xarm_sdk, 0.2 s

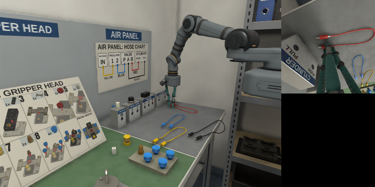R 614 -55 14, 0 -1 -100, -84 -55 0, 17. Base. Camera -39 896 394, 68 -69 -26, -71 -70 0
arm.set_servo_cartesian([614.1, -55.0, 14.2, 179.8, -0.3, -56.9])
arm.set_gripper_position(115)
base.move(0.0, 0.0, 0.0)

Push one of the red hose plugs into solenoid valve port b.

arm.set_servo_cartesian([614.1, -55.0, 23.2, 179.8, -0.3, -56.8])
arm.set_gripper_position(0)
